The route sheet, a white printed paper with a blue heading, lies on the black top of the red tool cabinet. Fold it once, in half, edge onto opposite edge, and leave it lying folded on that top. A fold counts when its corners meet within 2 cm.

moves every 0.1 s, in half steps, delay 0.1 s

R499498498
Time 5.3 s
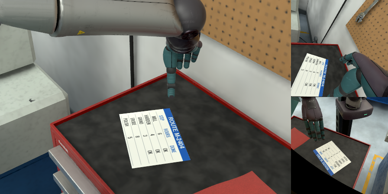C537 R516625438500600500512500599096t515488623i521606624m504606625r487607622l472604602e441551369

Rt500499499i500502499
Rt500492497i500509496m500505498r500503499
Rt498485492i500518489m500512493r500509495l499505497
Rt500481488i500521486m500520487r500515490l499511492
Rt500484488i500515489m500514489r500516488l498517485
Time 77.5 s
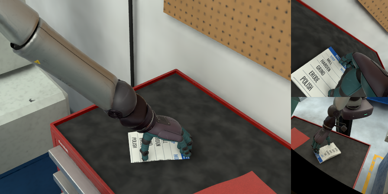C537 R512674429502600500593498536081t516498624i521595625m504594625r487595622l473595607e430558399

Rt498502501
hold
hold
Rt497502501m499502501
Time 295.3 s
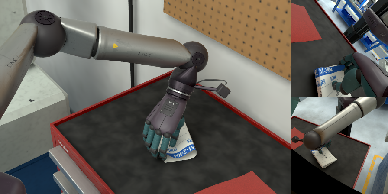C537 R514674431498600502444501417037t515521624i521573626m504573625r487568622l472570610e444599440

R497500505499526498500
R497500503500530498500i500499500l500499500
R499500504500530498500r500499500
R499498504500530498500t500501500
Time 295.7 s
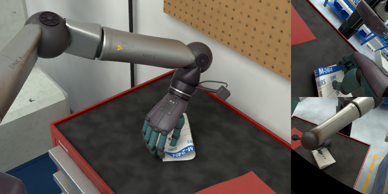C537 R514674432500600502432501427036t515522624i521572626m504572625r487568622l472570610e447599439

R500498502499526498500m500499500
R498498500
R498498500500508500500l500499500
Rt500501500i500499500
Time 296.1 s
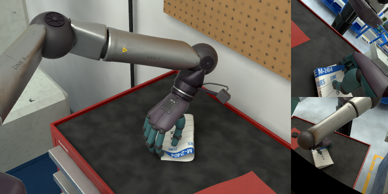C537 R514674433501600501423501437034t515522624i521572626m504571625r487567622l472569610e450598438

Rr500499500
hold
Rm500499500
Rl500499499
Rt500501500
Ri500499500
R497500497r500499500
hold
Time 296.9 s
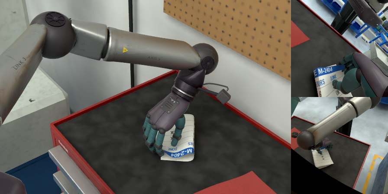C537 R514674433501600501422501437032t515523624i521571625m504570625r487566622l472567609e450598438

Rt500501500m500499500l500499500
R498498500
hold
Ri500499500r500499500
Rt500501500
R500500498499498504500r500500499
R500498498495496511500t500499500i500501500r500503500l500503501
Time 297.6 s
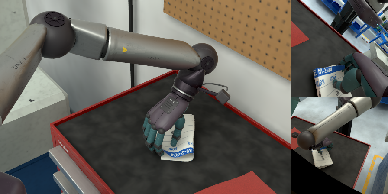C537 R514674433501600501422501437030t515524624i521569625m504569625r487564622l472567609e450598438

R502500499496496518500m500501500r500506500l500506501
R502500499496498518500t500498500m500502500r500506500l500506500
R502500499501496515500r500504500e534504486
R503500497504490511500e524492487
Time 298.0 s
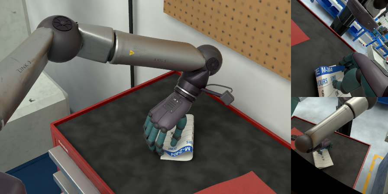C537 R514674433494600499424495436031t515524624i521570625m504570625r487569622l472571610e454600436

R503500495506482510500
R503502495507478506500
R501502494508480502500
R499504496509486496500
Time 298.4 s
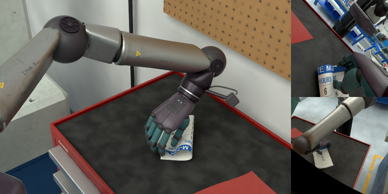C537 R515674433487599500430491429032t515523624i521570625m504571625r487571622l472573609e457599434

R497504495510494494500t500498501
R497504497510498494500
R499504498507500496500
R499504498
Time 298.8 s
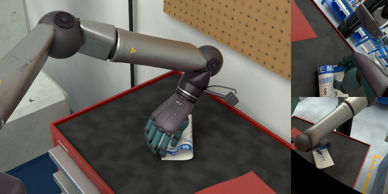C537 R515674433489599506434497425032t515524624i521571625m504571625r487571622l472573609e455596435

hold
Rt499497500
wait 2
Ri501500500
hold
R498504500502500499500t500499500
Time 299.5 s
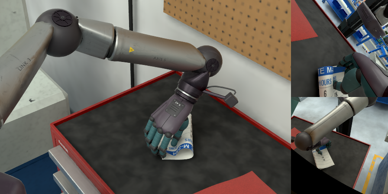C537 R515674433490599507434499425034t514522624i521571625m504571625r487571622l472573609e454596436

R500506500502506499500t501498500i500502500m500501500r500501500l500502500
R502506499502514499500
R504506499502522499500t501495500i500505500m500503500r500503500l500503500
R506504499502524499500i500505500
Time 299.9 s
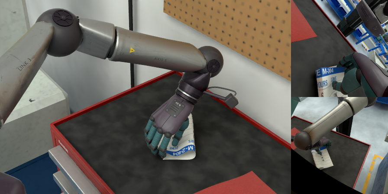C537 R515674433491599508430500428036t515520624i521571625m504572625r487572622l472575609e454596435

R508504500502524500500t501494500i500508500m500504500r500504500l500504500
R508504500502524500500i500508501
R504504499500520500500t501496500
hold
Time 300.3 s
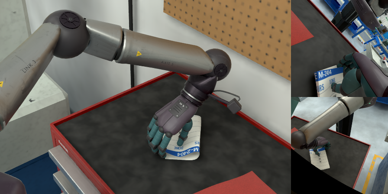C537 R517674433492599509421500439046t515515624i521576625m504576625r487576622l472579609e458595433

R499504498t500499501i500505501
Rt500502500i500502500r500495500l501495500
Rt500503500i500501500
Rl500496500
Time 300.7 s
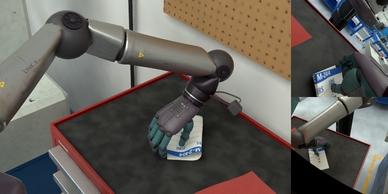C537 R517674433493599509419500441048t515514625i521577625m504577625r487574622l473576609e459595433

Rt500503500
hold
R500502500497500503500t500502500i500500501r500501500
R501500502491500510500t500501500r500503500l500503500
R501500502488498514500r500505500l500505500
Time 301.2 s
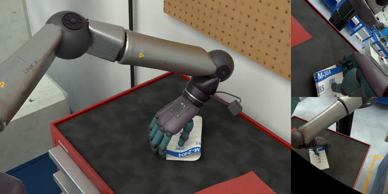C537 R517674433492599509419498441046t515516624i521577625m504577625r487572622l472574609e460595433

R502500500491496510500
R500502500497494505500t500501500i500499499m500499500r500502500l500501500
R500504500500494502500t500501500
R500504500500494502500t500503500i500497500r500494500l500494500
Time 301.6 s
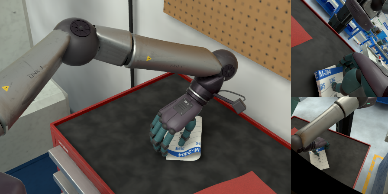C537 R518674433487599504421492440044t515517624i521576625m504576625r487577622l472578609e463598431

R500504500498494501500i500498500
R500504500498494501500
R500504500498494501500t500502500i500499500r500498500l500498500
R500504500500494502500t500502500
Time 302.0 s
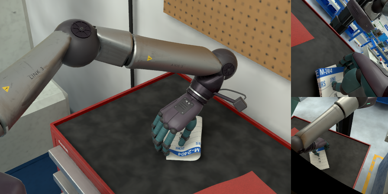C537 R518674433486599503423491437040t515520624i521574625m504576625r487571622l472573609e463599431

R500504500500494502500i500499500
R500504500500494502500i500499500m500499500r500499500l500499500
R500504500498494501500t500501500
R500504498498494501500i500499500m500499500r500499500
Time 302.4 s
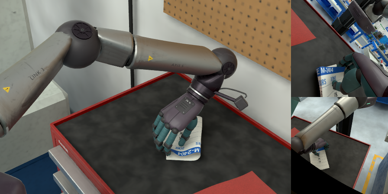C537 R519674434486599502425491434037t516522624i521573625m504575625r487570622l472572609e464600431

R500504498498494501500t500501500i500499500m500499500r500499500l500499500
hold
Ri500499500m500499500
R498504500r500498500
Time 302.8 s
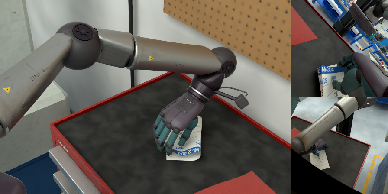C537 R519674434485599501427490432035t515523624i521572625m504574625r487570622l472571609e464600431

Rl500499500
Rt500501500i500499500
Ri500499500m500499500
hold
Ri500499500
Rl501499500
hold
R497502495500496502500
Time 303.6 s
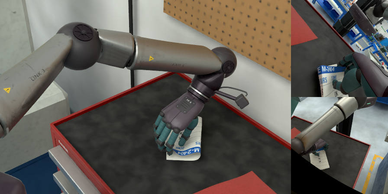C537 R519674434485599501427490432033t516524624i521571625m504573625r487568622l472570609e464601431

R499502494500490502500t500499501i500501500r500502500l500503500
R498502493502488499500t500498501i500502500r500504500l500505500
R498504493508492494500r501505500l500506500
R496506493513496491500t500497500
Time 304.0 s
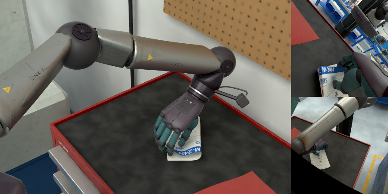C537 R519674433485599501431491429034t515523624i521572625m504573625r487571622l473573609e464600431

R496506493513498489500t500496500r501503500
R495506495511500490500r500503500
Rt500496501
Rr500501500
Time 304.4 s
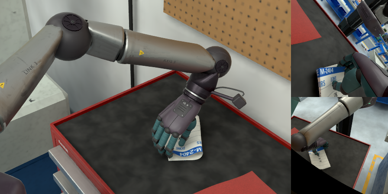C537 R519674433491599508431500428037t515521624i521572625m504573625r488574622l473575609e459596433

Rr500499500
hold
Rt501500500i501501501
Rt501501500i501502501
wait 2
Rt500501500
R502504499502506499500t500498500i500505500m500502500r500502500l500502500
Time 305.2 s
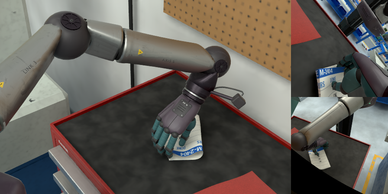C537 R519674433491599508431500428038t515520625i521572625m504573625r488574622l473575609e459596433

R506506499504518499500i500506500
R509506498504528499500t500496499i500508500m500504500r500503500l500503500
R509506498502530499500t500496500i500507501
R507506498500528498500t500495500i500509501m500504501r500504500l500504500
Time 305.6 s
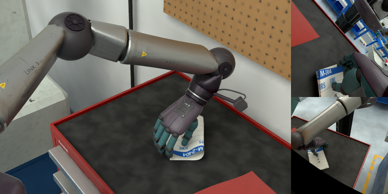C537 R520674433493599510424501435043t515517624i521575625m504576625r488576622l473578609e461596432

R507504498500524500500t500495500m500502500r500503500
R507506498502522500500t500494500i500511500m500503500r500504500l500504500
R505506497502520500500
R503506497502516499500t501496500i501510500m500502500
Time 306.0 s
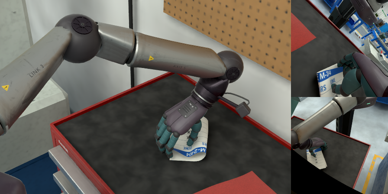C537 R522674433494599511415501447052t514512624i521580625m504580625r488580622l473583609e465596430

hold
Rt501499500
hold
hold
R500502500493500504500t500499500i501509500m500502500r500502500l500502500
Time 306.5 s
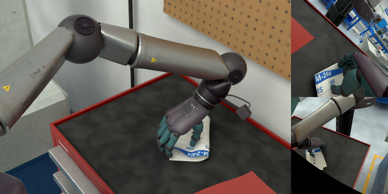C537 R523674433495599511413501451056t515510624i521582625m504581625r488581622l473583609e466595429

R501498502487498511500t500501500i500503500m500499500r500497500l500497500
R503498505487498509500t500502500m500499500
R503500503490500506500t500505500i499494500r500495500l500495500
hold
